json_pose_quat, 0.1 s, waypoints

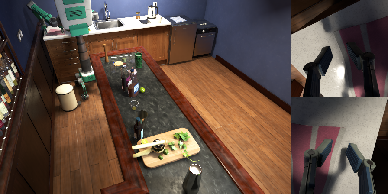R 409 174 951, 1 0 -100, -93 36 -1, 27. L 502 412 951, 1 -1 -100, 93 -37 1, 28. Base. Camera -2947 513 2069, 69 -38 -62, -49 -87 -1
{"right": {"position": [0.409, 0.174, 0.951], "rotation": [0.005, -0.564, 0.825, -0.004], "gripper": 0.027}, "left": {"position": [0.502, 0.412, 0.951], "rotation": [0.005, 0.827, 0.563, 0.001], "gripper": 0.028}, "base": [0.000, 0.000, 0.000]}

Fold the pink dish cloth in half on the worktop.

{"right": {"position": [0.409, 0.173, 0.947]}, "left": {"position": [0.503, 0.413, 0.947]}, "base": [0.001, 0.000, -0.001]}
